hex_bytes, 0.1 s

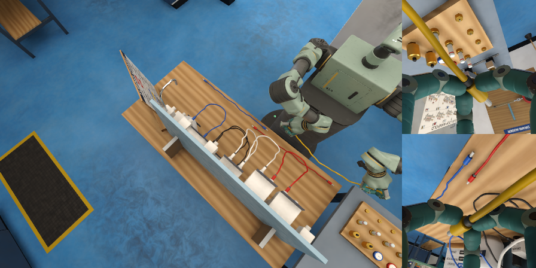R 422 1095 417, -36 89 30, -63 1 -78, 7, tips 0 -16 133, 7 7 130, -6 7 130. L 744 981 44, 44 74 -51, 71 6 70, 7, tips 0 15 133, 7 -7 132, -5 -9 131. Base. Camera 1301, -5 94 33, 100 5 0

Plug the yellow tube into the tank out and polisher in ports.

7FC804804800800800FFF8008008008008008008008008008037FD7FD800800800FFF8008008008008008008008008007FA683805
